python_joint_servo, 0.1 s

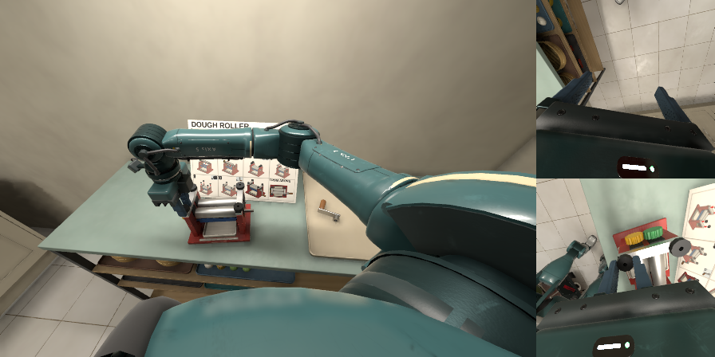R joints 79 11 -81 79 -102 95 9, 485 -2 157, -1 0 -100, 84 -54 0, 26. L joints 98 102 -84 129 -83 101 -123, 274 419 253, 0 0 -100, -50 87 0, 110. Torso joints 447. Base. Head -31 43. Camera 99 -43 560, 62 -38 -68, -52 -86 0
right.servo_j([1.372, 0.191, -1.408, 1.385, -1.781, 1.660, 0.164])
right.gripper.move(0.026)
left.servo_j([1.703, 1.784, -1.461, 2.247, -1.441, 1.770, -2.142])
left.gripper.move(0.110)
torso.move(0.447)
base.move(0.000, 0.000, 0.000)
head.move(-0.542, 0.755)

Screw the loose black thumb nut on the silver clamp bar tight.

right.servo_j([1.353, 0.185, -1.383, 1.376, -1.814, 1.668, 0.641])
right.gripper.move(0.000)
left.servo_j([1.701, 1.780, -1.462, 2.242, -1.442, 1.770, -2.142])
